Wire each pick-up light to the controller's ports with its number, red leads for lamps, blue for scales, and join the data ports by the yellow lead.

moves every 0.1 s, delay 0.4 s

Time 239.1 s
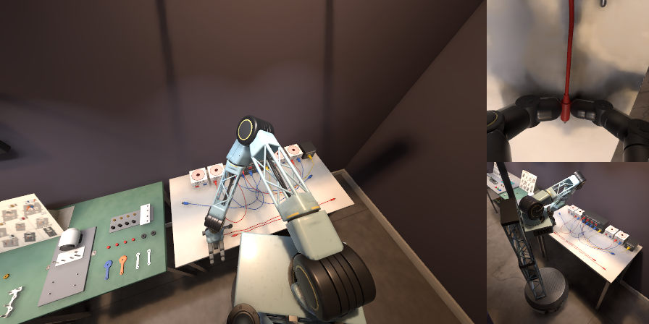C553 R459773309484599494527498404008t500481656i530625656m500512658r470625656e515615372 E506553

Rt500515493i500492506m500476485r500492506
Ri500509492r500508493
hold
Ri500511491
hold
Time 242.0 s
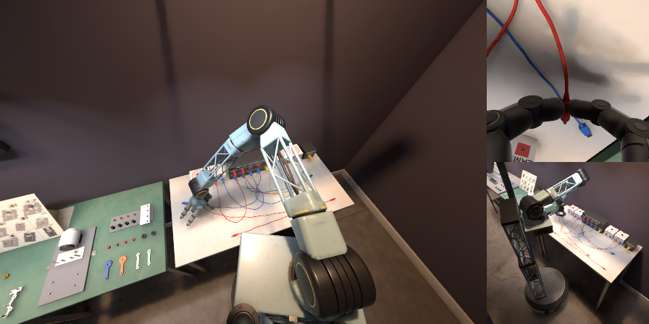C553 R433757361485599506426492434003t500484656i530627655m500510658r470626656e526608374 E506553

R489520527500516501500
R492518519501511501500
R496511510
hold
hold
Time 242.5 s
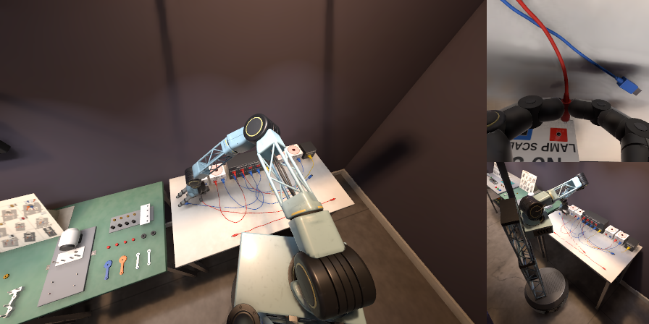C553 R425765379488599509407492465003t500484656i530627655m500510658r470626656e521619374 E506553

hold
hold
R499498504499500500500
R499497507499501500500
R499496510498501500500
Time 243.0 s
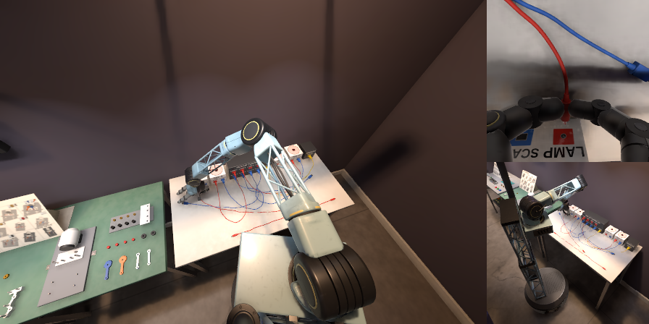C553 R424767381487599510406491468003t500484656i530627655m500510658r470626656e520621374 E506553

R498498509
R497498508
R498500506
R498500506
R499500506
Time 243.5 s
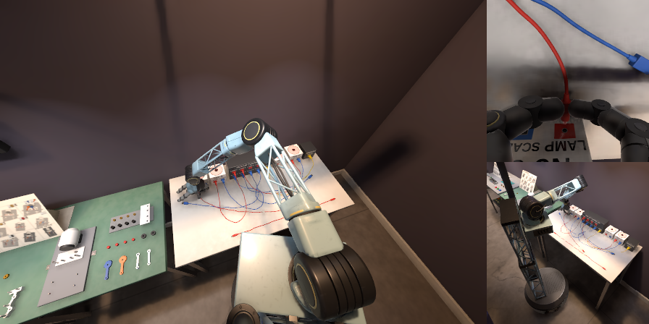C553 R424766384488599509406491468003t500484656i530627655m500510658r470626656e521622374 E506553

R499499504
R499499504
hold
hold
hold
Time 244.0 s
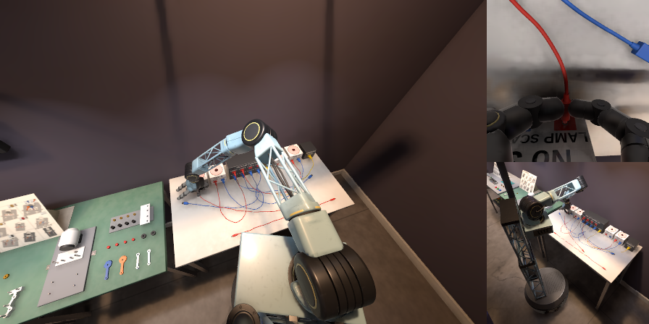C553 R423766387488599508406491468003t500484656i530627655m500510659r470626656e521623374 E506553

R500499503e502502502
R499499505e503503502
R499499507
R498498509
R498498510
R497498511
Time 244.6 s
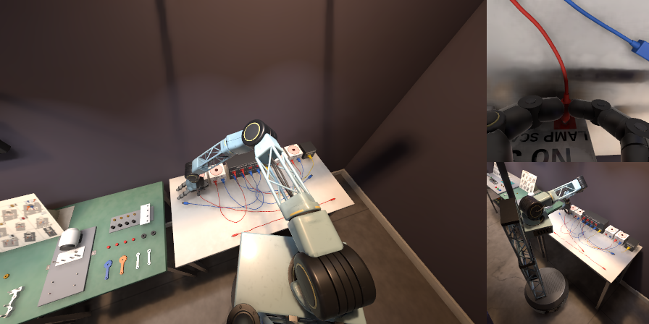C553 R422766387488599508406491468003t500484656i530627655m500510659r470626656e521624375 E506553

R497499510
R498498509
hold
hold
R499499506
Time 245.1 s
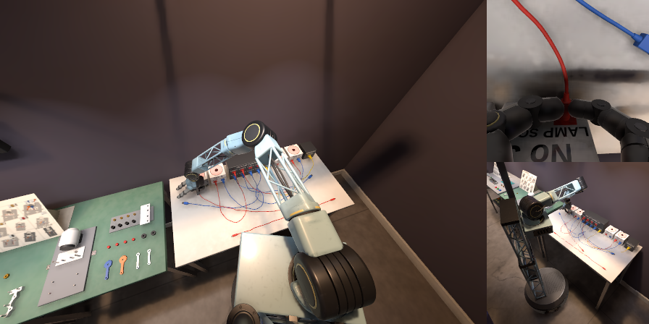C553 R422766389488599508406491468003t500483656i530627655m500510659r470626656e521625375 E506553

R500499503
R501499501
R501499500
R502499500
hold
R501499500
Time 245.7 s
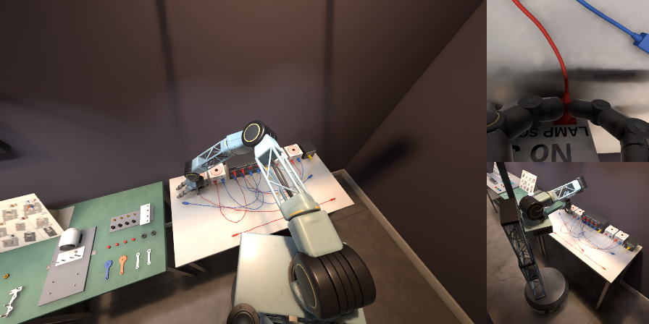C553 R422766389487599509406491468003t500484656i530627655m500510659r470626656e521624374 E506553

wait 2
Rt500507496m500487492
R501499500501500500500t500500499m500499500
Rt500499500m500501500
R501500500501500500500
Rt500499500
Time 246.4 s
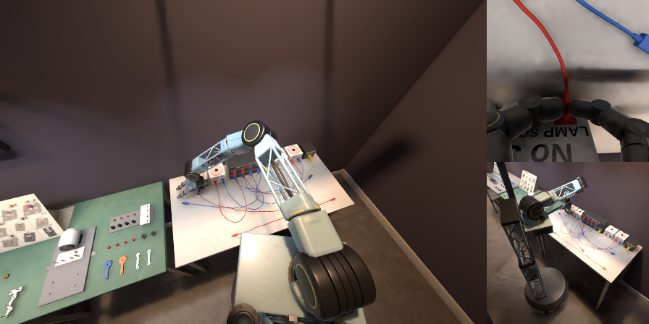C553 R422766388488599508406491468004t500483656i530627655m500510659r470626656e521624374 E506553

R500500500501500500500t500498500m500500499
R500499500t500494500m500505499
R501497499501500501500t500491501i500499501m500511500
R502491496501498501500t500489502m500514501r500499501
R503484492501494500500t500490501m500512501e507485501
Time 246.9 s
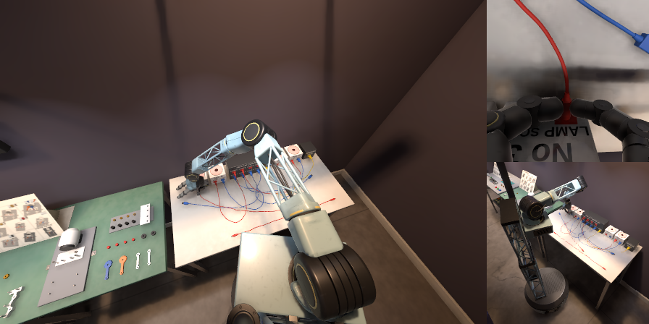C553 R422766389488599510406491468007t500482656i530627655m500512659r470626656e520623374 E506553

R502479487501487500500t500494501i500499501e509485502
R500480485502482500500t500498500m500503500e507484501
R495483482502478500500e504486500
R489487478502475500500e499492499
R484492475502474500500e494497498
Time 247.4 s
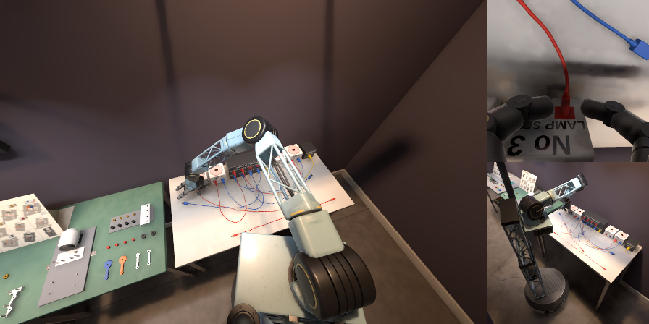C553 R423760386486598511409491460034t500470657i530626656m500527660r470625657e522618375 E506553

R482496477502475500500e490500497
R481500477502475501500e488505497
R481504478502475501500e491510498
R481509479502474501500
R482513481501475501500
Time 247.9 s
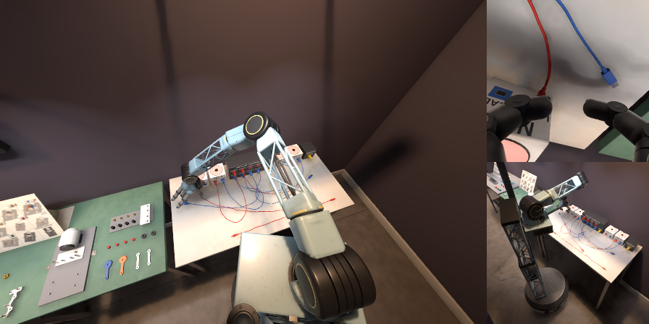C553 R417754375481598508433493426035t500470657i530625657m500528660r470625657e521614374 E506553

R486517486501476502500
R492520491501479502500
R497521495501483502500e500522501
R498519498501489502500
R500513499500495501500
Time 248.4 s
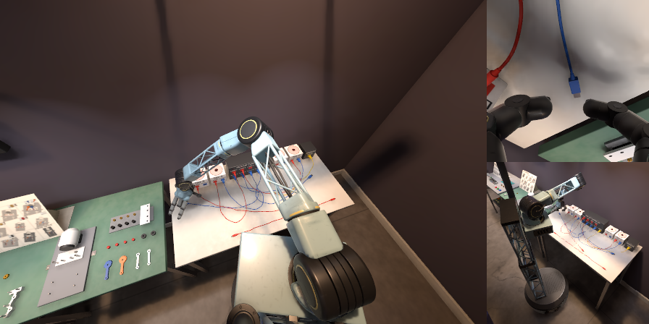C553 R408759365477597502471495404035t500470657i530625657m500528660r470625657e516621373 E506553

R500505499500498500500
hold
hold
R501499501
hold
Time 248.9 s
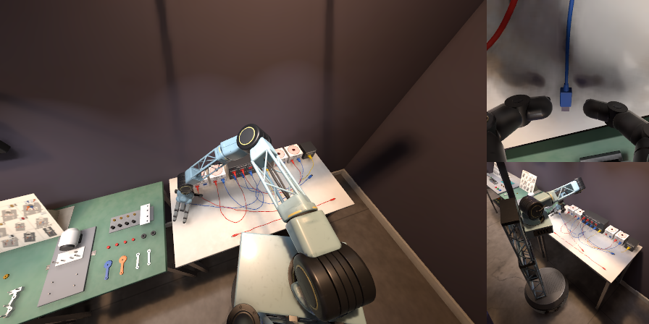C553 R407767364476597498489496401035t500470657i530625657m500528660r470625657e515628373 E506553

hold
R501499500
hold
hold
hold
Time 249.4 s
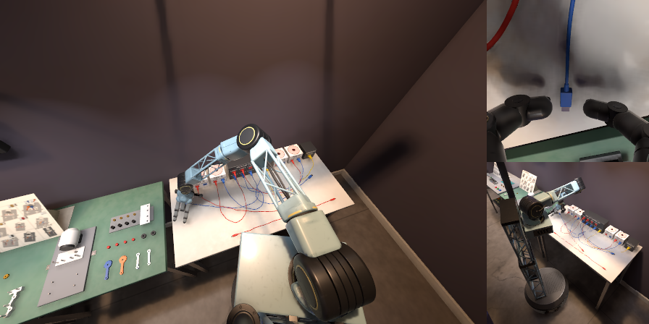C553 R407766364476597499489496401035t500470657i530625657m500528660r470625657e515628373 E506553

R500503500t500503500m500499500
R499506500t500506500m500495500
R499509500500499500500
R498510500m500495500
R499510500t500502500m500495500
R500509500t500502500m500495500e502510500
R501507500t500502500m500495500e502508500
Rt500503500m500495500e501503500
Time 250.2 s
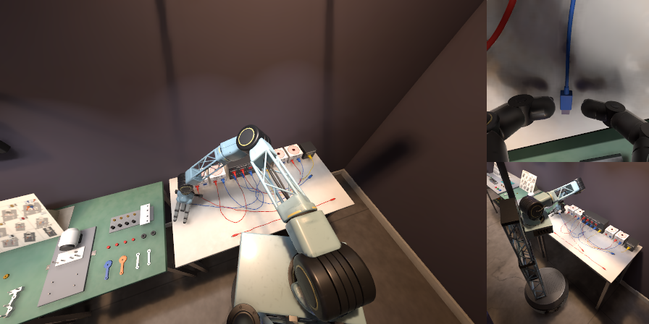C553 R407769364476597498490496401026t500475657i530625657m500524660r470625657e515630372 E506553

R501502500t500503501m500495500
Rt500503500m500495500
Rt500503501m500495500
Rt500501499i500499501m500495497r500499501
R500503499t500508496i500496504m500485491r500494505
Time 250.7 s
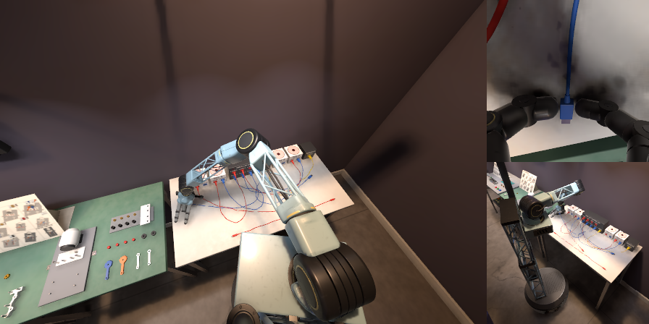C553 R407773364476597499490496401016t500478657i530625657m500517660r470625657e514633372 E506553

Rt500514491i500492507m500476483r500493506
Rt500516491i500491508m500475482r500492506
Rt500517492m500474483r500492506
R500502501i500490508r500492506
Rr500492505
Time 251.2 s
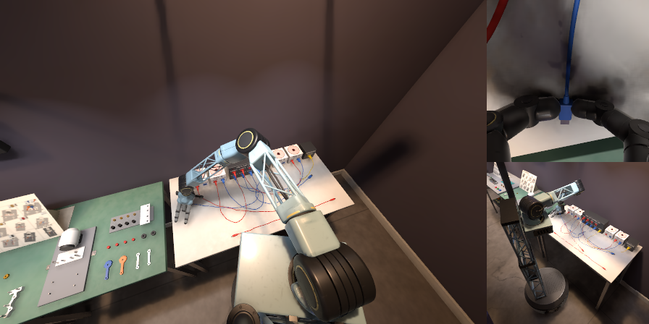C553 R407773364476597498490496401010t500480656i530623658m500513659r470619661e514633372 E506553

Rm500473482r500492505
Ri500506494r500515488
Ri500508492r500515489
Ri500507493r500514489
Ri500501500r500507494
